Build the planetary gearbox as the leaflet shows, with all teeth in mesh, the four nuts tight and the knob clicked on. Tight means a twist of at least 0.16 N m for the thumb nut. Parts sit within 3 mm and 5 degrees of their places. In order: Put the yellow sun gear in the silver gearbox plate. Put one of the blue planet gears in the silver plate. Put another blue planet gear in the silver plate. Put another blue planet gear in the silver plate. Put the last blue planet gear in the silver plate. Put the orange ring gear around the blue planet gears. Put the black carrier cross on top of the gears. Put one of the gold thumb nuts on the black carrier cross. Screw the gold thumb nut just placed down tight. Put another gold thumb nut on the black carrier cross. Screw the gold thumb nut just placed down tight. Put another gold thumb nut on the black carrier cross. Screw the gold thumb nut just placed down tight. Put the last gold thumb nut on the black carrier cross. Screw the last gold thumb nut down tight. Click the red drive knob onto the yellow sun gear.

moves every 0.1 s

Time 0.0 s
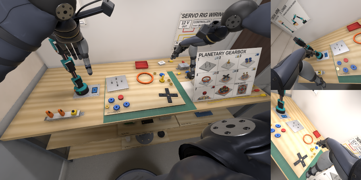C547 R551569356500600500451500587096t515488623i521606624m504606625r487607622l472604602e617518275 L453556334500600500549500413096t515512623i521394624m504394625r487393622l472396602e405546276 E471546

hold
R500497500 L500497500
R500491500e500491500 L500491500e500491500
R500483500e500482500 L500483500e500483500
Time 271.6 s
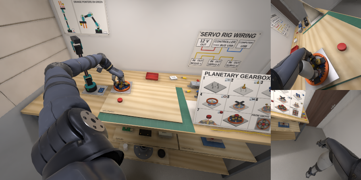C540 R632571194500600500579500562096t515488623i521606624m504606625r487607622l472604602e563521116 L468624410500600500400500508018t514474624i514426626m506456574r490459566l479461559e421560343 E552540

L496499484t501501500i502506499
L495500484i502508499
L505500489i502511498
L521500495i501511498
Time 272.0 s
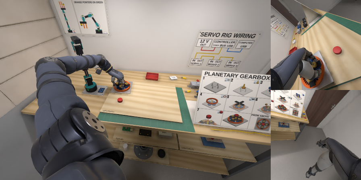C540 R632571195500600500579500562096t515488623i521606624m504606625r487607622l472604602e563521117 L470624405500600500400500508015t515475624i516433625m506456574r490459566l479461559e418553341 E552540

L525501502i500504499
R501500500 L516501508i499498501
R500500499 L505500512
L502500514i499497501
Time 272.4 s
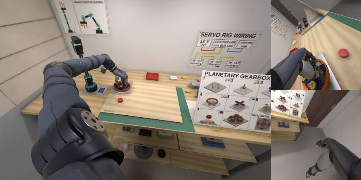C540 R632571195500600500579500562096t515488623i521606624m504606625r487607622l472604602e563521117 L475624409500600500400500508020t519480625i515433625m506456574r490459566l479461559e421559344 E552540

L503500511t495494499i500499500
L503500506t494493499
Lt495491499
Lt497491499
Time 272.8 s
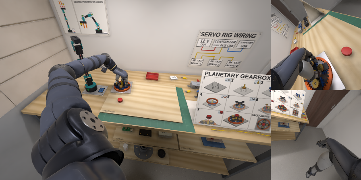C540 R632571194500600500579500562096t515488623i521606624m504606625r487607622l472604602e563521117 L475624411500600500400500508019t513478625i515432625m506456574r490459566l479461559e423563344 E552540

Lt499491499
Lt501491499
L502500499
Lt503492498
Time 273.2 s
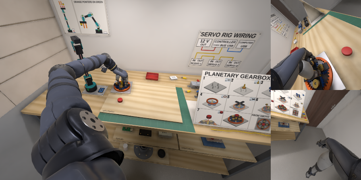C540 R632571194500600500579500562096t515488623i521606624m504606625r487607622l472604602e563521116 L475625411500600500400500508016t511476625i515432625m506456574r490459566l479461559e423563344 E552540

Lt504492498
L503499501t505492498
L505499506t506493499
L498499508t506493499
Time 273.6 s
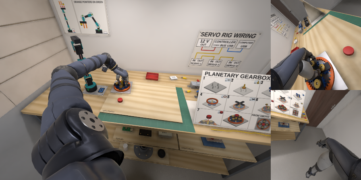C540 R632571194500600500579500562096t515488623i521606624m504606625r487607622l472604602e563521117 L476624413500600500400500509012t514472624i515432625m506456574r490459566l479461559e425564345 E552540

L481499506
L474498501t503498500
R499499500 L481499493t500504501
L493500487t498506501
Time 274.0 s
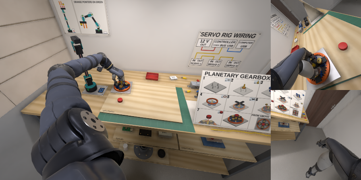C540 R632571195500600500579500562096t515488623i521606624m504606625r487607622l472604602e563521117 L468624412501600500400500508012t517470624i514429626m506456574r490459566l479461559e423562344 E552540

L497500485t498506501
L498501483
L495501483i502508499
L499500491500500500500i502511499
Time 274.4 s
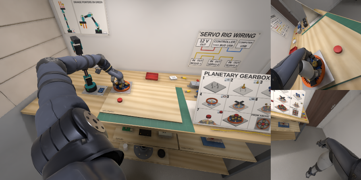C540 R632571195500600500579500562096t515488623i521606624m504606625r487607622l472604602e563521117 L467624406500600500400500508018t516475624i515427626m506456574r490459566l479461559e418554342 E552540

L510500505i501511499
L515501512499492500500i500508499
L511501509500477500500
R500500499 L503500503500466500500
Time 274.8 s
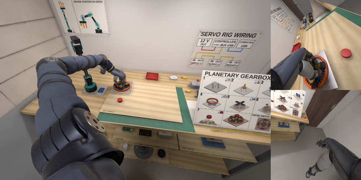C541 R632571194500600500579500562096t515488623i521606624m504606625r487607622l472604602e563521116 L472625408500600499401500487014t516475624i516436625m506456574r490459566l479461559e418554341 E552540

L499499499500462500500i500499500
L499499499501461500500i500497500
L500500500501461500500
L501501500500470500500i499497500
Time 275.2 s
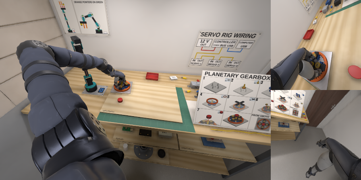C540 R632571194500600500579500562096t515488623i521606624m504606625r487607622l472604602e563521117 L471625409500600500422500437015t516475624i516433625m506456574r490459566l479461559e416538337 E552540

L502500500500486499500
hold
L500499500
L499500500500500500500
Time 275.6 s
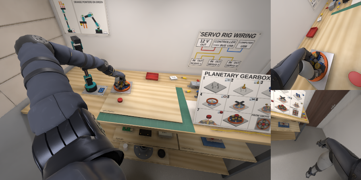C540 R632571194500600500579500562096t515488623i521606624m504606625r487607622l472604602e563521117 L472624409501600500427500432015t516475624i515432625m506456574r490459566l479461559e418534337 E552540

Lt499494500i500504500
L499501499
Li500504500
Lt500501500i500504500
Lt500501500i500504500
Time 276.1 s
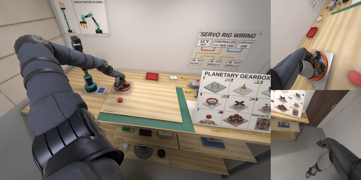C540 R632571194500600500579500562096t515488623i521606624m504606625r487607622l472604602e563521117 L472625409501600500427500432010t515471625i515436626m506456574r490459566l479461559e418534337 E552540

Lt501492498i501506498m500500499r500500499
Lt502484495i502513495m500500497r500500497l500500497
Lt501483495i502513495
L499500500500507501500i502513496m500500497r500500497
L499500501500520501500t502486496m500500497r500500497l501499498
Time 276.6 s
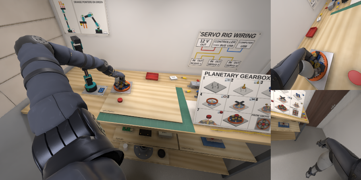C540 R632571194500600500579500562096t515488623i521606624m504606625r487607622l472604602e563521117 L471625409500600500424500434006t515468624i515437625m506456571r490459563l479460557e417535337 E552540

L499500501500530500500i502514496m500500497l501499498
L500500501500533499500t500486496i502515495m500500497r500500497l501499498
L500500501500526499500m500500497l500500498
L500500500500513500500t496487496m500500497r500499497l500500498
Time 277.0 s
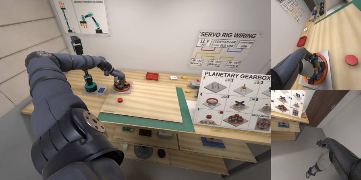C540 R632571194500600500579500562096t515488623i521606624m504606625r487607622l472604602e563521116 L471625409501600500404500471006t519467624i515437625m507456568r490459560l479459554e416548339 E552540

Lt495485495i503517494m500500497l500500498
Lt495482494i503519493m500500497r500499497l500499498
Li504521492
L500500500500508500500t496482493m500499498r500499498l500499499
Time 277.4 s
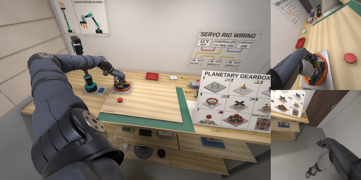C540 R632571194500600500579500562096t515488623i521606624m504606625r487607622l472604602e563521117 L471625409500600500404500473006t519467624i515437625m507456564r490458557l478459552e416549339 E552540

L500500501500521500500t495482493
L500500501500522500500
L500500500500512500500
L500500500500504500500i503520493r499499500
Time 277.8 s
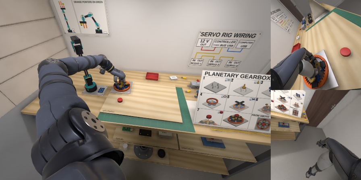C540 R632571194500600500579500562096t515488623i521606624m504606625r487607622l472604602e563521116 L471625409500600500400500496006t519467624i516437625m507455563r490458556l478458551e419556342 E552540

hold
hold
L500500500500514500500t494482493i504521492
L501500500500525500500
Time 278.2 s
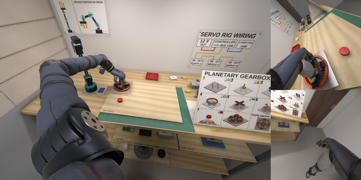C540 R632571194500600500579500562096t515488623i521606624m504606625r487607622l472604602e563521117 L471625409500600500400500505006t519467624i515436625m507455563r489457556l478458551e420558343 E552540

L501500500499520500500
hold
Lt492481493
Lt498483494
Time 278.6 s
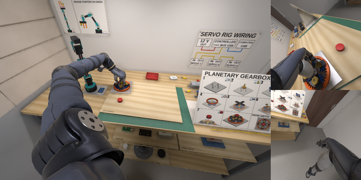C540 R632571194500600500579500562096t515488623i521606624m504606625r487607622l472604602e563521116 L472625410501600499402501522004t511466623i516438625m507455563r489457556l478458551e425565345 E552540

Lt502488496i502515495
Lt502496499i501505499
Lt501501500i500499500
R500500500 L498500498t501502500i501498500
Lt501503500i501497500
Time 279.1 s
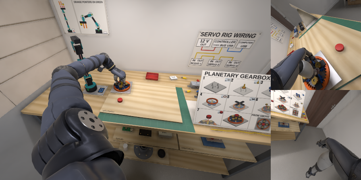C540 R632571194500600500579500562096t515488623i521606624m504606625r487607622l472604602e563521117 L471625409501600499402501522008t510468623i516435625m507455563r489457556l478458551e425565345 E552540

L500500499i500498500
Lt500502500
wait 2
R500500499
L500499500500497500500
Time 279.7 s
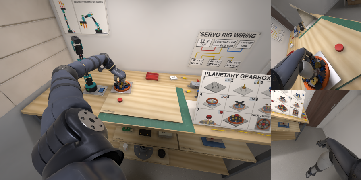C540 R632571195500600500579500562096t515488623i521606624m504606625r487607622l472604602e563521117 L471625409500600499402500522011t511470623i516433625m507455563r489457556l478458551e425565345 E552540

L500499499501482500500t501503501i500501500m500501504r500501502l500501501
L499499498501466500500t503504501i499500500m500502507r500502506l501502505
L499498497500457500500i500499500m500502507r500501504l500501503
L500498498500455500500i500499500m500500506r501503504l501502504
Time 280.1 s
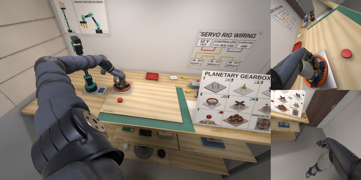C540 R632571194500600500579500562096t515488623i521606624m504606625r487607622l472604602e563521117 L471625409500600500402500481013t513473624i515433625m507457569r490459561l478460555e417550340 E552540

L500500499500456500500t501501500i500499500m499499504r501502504l501502503
R500500501 L499501500500459500500m500500502
L500500500500473499500m500500502r500500502l500500502
L502499500501489499500r500499501
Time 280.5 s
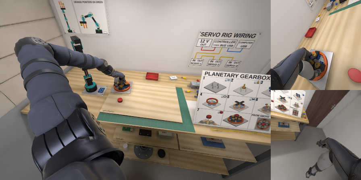C540 R632571194500600500579500562096t515488623i521606624m504606625r487607622l472604602e563521117 L471625409500600499426499433015t514474624i515432625m507457573r491461564l479462558e417535337 E552540

L501499500r500499501
Ll500499501
Lt501499500i500502500
L500500500t501496500i500504500r499500501
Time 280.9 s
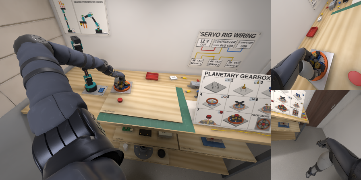C540 R632571194500600500579500562096t515488623i521606624m504606625r487607622l472604602e563521117 L471624408500600500427500431015t515474624i515432625m507457574r491460565l479461559e418534336 E552540

Li500504500
Li500504500
Lt500497500i500505500
Li499500500
Lt500499500i500503499
Lt501491497i502511496m500500498r500500498l501500498
Lt501483494i503519493m500500497r500500497
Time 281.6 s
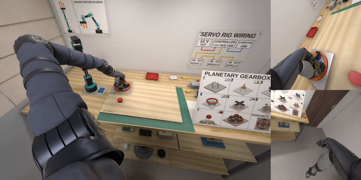C540 R632571194500600500579500562096t515488623i521606624m504606625r487607622l472604602e563521117 L471625409500600500427500431007t516469624i515437625m507457573r490460565l479461559e418534336 E552540

Lt502481493i504521492m500500497l501500497
Lt501482494m500500497r500500497
Lm500500497r500500497l501500498
Lm500500497l500500498
Lm500500497r500500497l500500498
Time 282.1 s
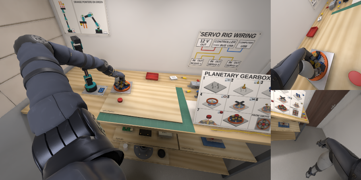C540 R632571194500600500579500562096t515488623i521606624m504606625r487607622l472604602e563521117 L471625409500600500427500431007t516468624i516437625m507456568r490460561l479460555e418534336 E552540

hold
Li502520493m500500497r500499497l500499498
L500500499500501500500
L500500500500511500500
L499500500499524500500m500499498r500499498l500499498
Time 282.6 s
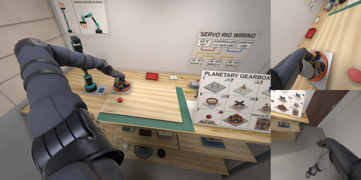C540 R632572194500600500579500562096t515488623i521606624m504606625r487607622l472604602e562521117 L471625409500600500420500439007t517468624i515437625m507456565r490459558l478459553e416536336 E552540

L500500500500532500500
L500500500500533500500
L500500500500523500500t497482494r500498499
hold
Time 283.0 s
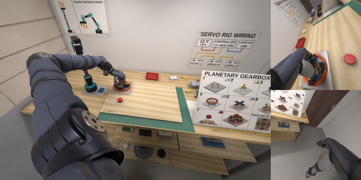C540 R632571194500600500579500562096t515488623i521606624m504606625r487607622l472604602e563521117 L471625409500600500404500474007t519468624i515438625m507455563r490458556l478459551e416548339 E552540

hold
L499500501500500500500
Lt496482494
hold
L499500501500501500500
L499500502500511500500
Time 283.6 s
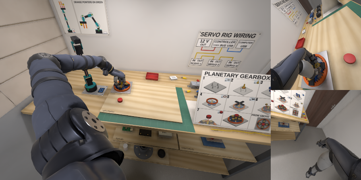C540 R632571194500600500579500562096t515488623i521606624m504606625r487607622l472604602e563521117 L471625409501600499403500475006t518468624i515437625m507455563r490457556l478459551e416549339 E552540

L500500502500523500500t496483494
L500500502500520500500
L500500501500509500500
hold
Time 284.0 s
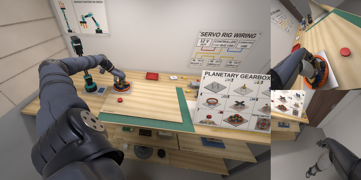C540 R632571194500600500579500562096t515488623i521606624m504606625r487607622l472604602e563521116 L471625409501600499400501498006t517468624i515437625m507455563r490457556l478459551e419556342 E552540

hold
L500500500500514500500
L500500500500525500500t496483494i504520492
L500500500500519500500
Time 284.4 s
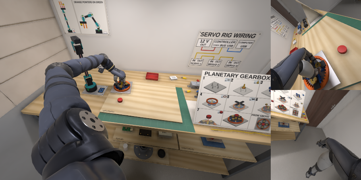C540 R632571194500600500579500562096t515488623i521606624m504606625r487607622l472604602e563521117 L471625409501600500401501515007t519468624i515437625m507455563r490457556l478459551e423562344 E552540

Lt493483494
L500500499500502501500
hold
L500500499
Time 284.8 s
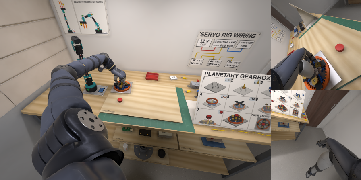C540 R632571194500600500579500562096t515488623i521606624m504606625r487607622l472604602e563521117 L472625410500600500402500522007t519468624i516437625m507455563r490457556l478459551e425564345 E552540

Lt494487496i503516495
Lt498495499i501505499
Lt505502500i499499500
Lt506503500i499497500
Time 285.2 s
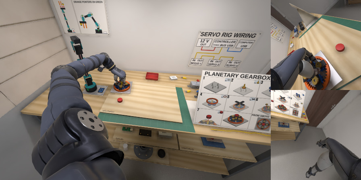C540 R632571194500600500579500562096t515488623i521606624m504606625r487607622l472604602e563521116 L472625409500600500402500522007t514469624i516437625m507455563r490457556l478459551e424564345 E552540

Lt505504500i500496500
hold
hold
Lt499502500m500501504r500501502l501501502
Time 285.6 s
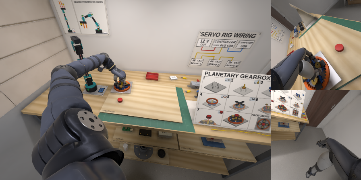C540 R632571194500600500579500562096t515488623i521606624m504606625r487607622l472604602e563521117 L471625409500600500402500522013t519472624i516433625m507455563r490457556l478459551e425564345 E552540

Lt497502501m500501507r500502506l501503503
Lm500501507r500501505l501502505
L500500500500497500500t497501500i499499500m499500506r500501503l500501503
L500500499500482500500m499500504r500500502l500500502
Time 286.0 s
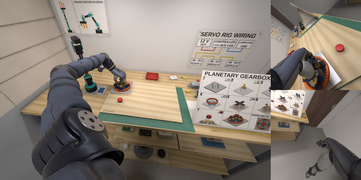C540 R632571194500600500579500562096t515488623i521606624m504606625r487607622l472604602e563521116 L472625409500600500402500518015t516474624i515432625m506457572r490459561l479461556e424563345 E552540

L500499498500466500500r500500502l500500502
L500498498500457500500m500500502r500500502
L500499498500455500500r500500502
L500500500500457500500r500500502l500500502
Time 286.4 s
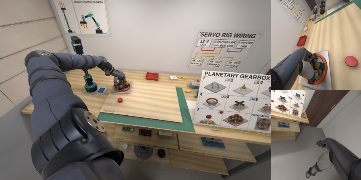C540 R632571194500600500579500562096t515488623i521606624m504606625r487607622l472604602e563521117 L471625409499600499409499458015t515474624i515431625m506457574r490459564l478461557e416546339 E552540

L500500500501459499500e504457492
L501499500501473499500r500500502
L501499499501489500500r500501501
Ll501500501
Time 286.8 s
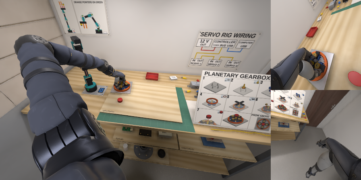C540 R632571194500600500579500562096t515488623i521606624m504606625r487607622l472604602e563521117 L471624409500600500427500431015t515474624i515431625m506457574r490459566l478461559e418534337 E552540

L500500501500500500500
hold
hold
Lt500499500i500502500
L500500499t499497500i500505500
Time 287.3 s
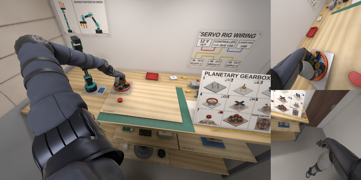C540 R632571194500600500579500562096t515488623i521606624m504606625r487607622l472604602e563521117 L472624409500600500427500431015t515474624i515431625m506457574r490460566l479461560e418534337 E552540

L499501499
Lt500497500i501505500
Lt500497500i500505500
Lt500497501i500501500
Lt500501500i500502499
